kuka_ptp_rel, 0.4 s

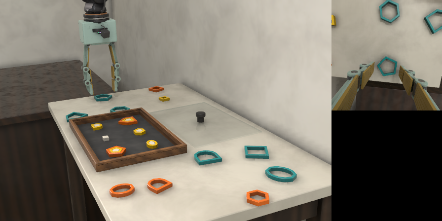R joints -19 70 58 0 52 110, 1003 327 50, 0 0 -100, -100 3 0, 77. Torso joints 230. Camera 647 -1132 459, 36 87 -33, 92 -39 -3

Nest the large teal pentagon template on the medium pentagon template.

PTP_REL {A1 -0.01, A2 1.11, A3 -0.27, A4 0.00, A5 -0.86, A6 0.01}
